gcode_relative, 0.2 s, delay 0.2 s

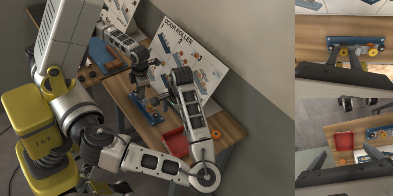R 347 -205 182, 0 0 -100, 0 100 0, 110. L 378 68 65, 0 0 -100, -25 -97 0, 33. Base. Camera -83 -646 970, 38 55 -74, 83 -56 1

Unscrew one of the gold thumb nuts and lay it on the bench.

T2 G91 G1 X0.1 Y0.6 Z2.0 A0.1 B0.0 C1.7 S19.5
